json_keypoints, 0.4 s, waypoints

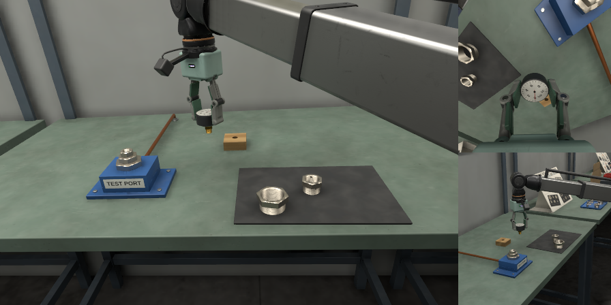R 545 -643 137, -1 0 -100, 81 -59 -1, 48. Base. Camera 443 -16 354, 8 -89 -44, -100 -6 -6
{"arm": {"points": [545.9, -643.5, 257.4, 517.2, -623.1, 137.7, 572.4, -663.3, 137.1]}, "base": [0.0, 0.0, 0.000]}

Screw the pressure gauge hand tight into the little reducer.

{"arm": {"points": [657.3, -603.6, 264.1, 628.3, -608.0, 144.1, 686.2, -599.8, 144.1]}, "base": [-0.2, 0.0, 0.000]}
